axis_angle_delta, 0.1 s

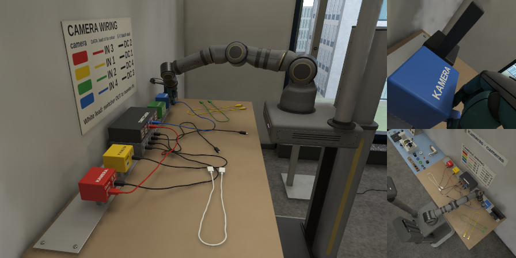R 627 -198 70, 10 -5 -99, -16 -99 4, 0, tips 1 35 101, 13 53 105, 6 38 52. Base. Camera 331 1072 495, 13 -90 -41, -99 -14 1

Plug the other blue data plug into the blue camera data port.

position: -0.5 0.3 0.0; rotation: 0.16 -0.12 -0.98 3.6; gripper: 0.0; thumb: 1.4 1.4 -0.5; index: 0.4 -2.3 -1.0; middle: 0.0 0.0 0.0
base: 0.0 0.0 0.0
